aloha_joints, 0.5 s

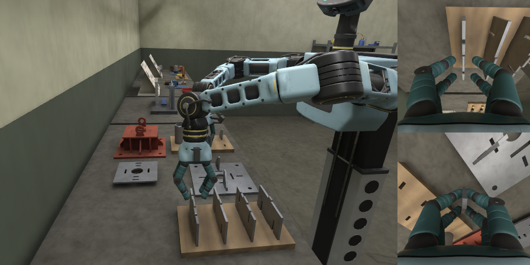R joints 88 40 -101 95 92 -78 3, 477 -153 83, -8 4 -100, 63 77 -1, 0, tips 19 -7 130, 19 9 130, -19 6 130, -19 -10 130. L joints 104 30 -122 70 100 -78 36, 577 262 125, 0 21 -98, -100 0 0, 28, tips 19 22 131, 19 -22 131, -19 -22 131, -19 22 131. Torso joints 735. Base. Camera 659 820 498, -14 -93 -35, -99 14 3
[1.815, 0.530, -2.130, 1.230, 1.749, -1.362, 0.625, 0.25, 0.019, 0.022, 0.131, 0.019, -0.022, 0.131, -0.019, -0.022, 0.131, -0.019, 0.022, 0.131, 1.528, 0.697, -1.756, 1.652, 1.606, -1.367, 0.060, 0.00, 0.019, -0.007, 0.130, 0.019, 0.009, 0.130, -0.019, 0.006, 0.130, -0.019, -0.010, 0.130, 0.735, 0.000, 0.000, 0.000]

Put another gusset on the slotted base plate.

[1.813, 0.530, -2.131, 1.231, 1.748, -1.359, 0.626, 0.26, 0.019, 0.022, 0.131, 0.019, -0.023, 0.132, -0.019, -0.023, 0.132, -0.019, 0.022, 0.132, 1.444, 0.184, -1.728, 1.161, 1.625, -1.406, -0.465, 0.00, 0.019, 0.012, 0.119, 0.019, -0.021, 0.110, -0.019, -0.025, 0.109, -0.019, 0.019, 0.111, 0.737, 0.000, 0.000, 0.000]
